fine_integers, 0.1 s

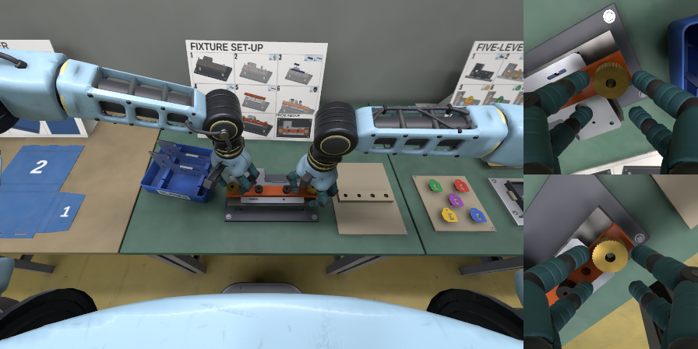R 366 -118 106, 0 0 -100, -70 -71 0, 35, tips 19 -26 131, 19 26 132, -19 25 131, -19 -25 131. L 396 67 106, 0 0 -100, 45 89 0, 35, tips 19 26 131, 19 -26 131, -19 -25 131, -19 26 131. Base. Head 0 58. Camera 122 0 582, 53 0 -85, 0 -100 0
36623,-11806,10617,-29039,11872,-21,3519,1886,-2568,13142,1857,2571,13158,-1857,2534,13090,-1857,-2505,13072,39621,6713,10621,7263,30558,27,3542,1903,2567,13131,1857,-2594,13125,-1857,-2527,13087,-1857,2552,13099,0,0,0,11,10150

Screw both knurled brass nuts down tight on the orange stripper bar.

36452,-11999,10688,-29820,9709,2,3510,1886,-2549,13138,1857,2544,13155,-1857,2540,13084,-1857,-2466,13090,39741,6858,10640,5007,31019,2,3509,1900,2550,13128,1857,-2569,13123,-1857,-2487,13133,-1857,2558,13150,-13,-12,-1,11,10150
